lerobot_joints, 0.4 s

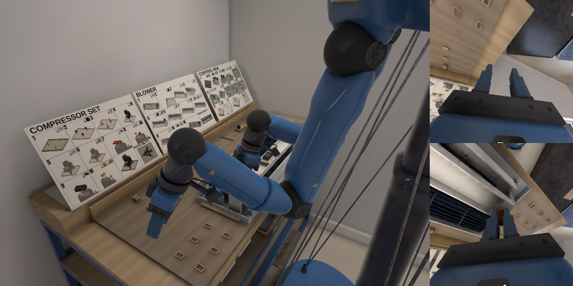R joints -55 13 104 -1 -101 4, 353 172 128, 16 20 -97, -77 63 0, 14. L joints 51 9 125 8 -113 -26, 371 526 215, 32 18 -93, -36 93 6, 39. Torso joints 738. Base. Camera -6 827 666, 51 -73 -46, -83 -56 -2
{"right_j1.pos": -55.2, "right_j2.pos": 12.6, "right_j3.pos": 103.7, "right_j4.pos": -0.9, "right_j5.pos": -101.4, "right_j6.pos": 4.2, "right_grip.pos": 15, "left_j1.pos": 50.7, "left_j2.pos": 9.0, "left_j3.pos": 124.8, "left_j4.pos": 8.1, "left_j5.pos": -113.3, "left_j6.pos": -25.7, "left_grip.pos": 42, "t1.pos": 737.9, "forward.pos": 0.0, "left.pos": 0.0, "turn_left.pos": 0.0}

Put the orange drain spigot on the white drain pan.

{"right_j1.pos": -55.0, "right_j2.pos": 12.6, "right_j3.pos": 103.8, "right_j4.pos": -0.9, "right_j5.pos": -101.4, "right_j6.pos": 4.1, "right_grip.pos": 32, "left_j1.pos": 50.7, "left_j2.pos": 9.0, "left_j3.pos": 124.8, "left_j4.pos": 8.1, "left_j5.pos": -113.3, "left_j6.pos": -25.7, "left_grip.pos": 42, "t1.pos": 737.9, "forward.pos": 0.0, "left.pos": -0.1, "turn_left.pos": 0.0}
